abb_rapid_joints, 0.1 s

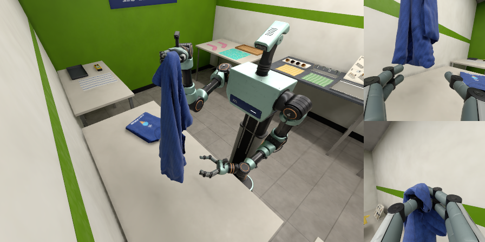R joints 70 -10 104 32 -75 84, 621 -43 1674, 75 63 20, 64 -77 -1, 0, tips 0 -4 146, 12 7 147, -12 6 147. L joints -17 -5 106 95 -43 -9, 498 61 1066, 76 -65 9, -65 -76 -1, 83, tips 0 50 146, 12 -49 146, -12 -50 147. Torso joints 849. Base. Camera 912 438 1895, -44 -61 -67, -81 59 0
T_ROB_R: MoveAbsJ [69.9,-10.0,104.0,31.7,-75.2,84.2], vmax, fine, tool0;
T_ROB_R: g_MoveTo 0.0;
T_ROB_R: Set_thumb [0.0,-4.0,146.4];
T_ROB_R: Set_index [11.5,6.9,147.4];
T_ROB_R: Set_middle [-11.5,5.6,147.0];
T_ROB_L: MoveAbsJ [-17.2,-5.3,105.5,95.0,-42.6,-9.1], vmax, fine, tool0;
T_ROB_L: g_MoveTo 82.6;
T_ROB_L: Set_thumb [0.0,50.1,145.8];
T_ROB_L: Set_index [11.5,-49.3,146.3];
T_ROB_L: Set_middle [-11.5,-49.8,146.6];
Set_torso [849.5];
Set_base [0.0,0.0,0.0];

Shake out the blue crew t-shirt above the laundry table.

T_ROB_R: MoveAbsJ [69.3,-12.6,103.7,26.1,-74.0,83.1], vmax, fine, tool0;
T_ROB_R: Set_thumb [0.0,28.1,124.3];
T_ROB_R: Set_index [11.5,-19.1,133.1];
T_ROB_R: Set_middle [-11.5,-19.1,132.8];
T_ROB_L: MoveAbsJ [-16.7,-8.7,104.7,92.9,-39.9,-10.5], vmax, fine, tool0;
T_ROB_L: g_MoveTo 83.9;
T_ROB_L: Set_thumb [0.0,51.4,144.9];
T_ROB_L: Set_index [11.5,-50.1,147.3];
T_ROB_L: Set_middle [-11.5,-49.3,146.6];
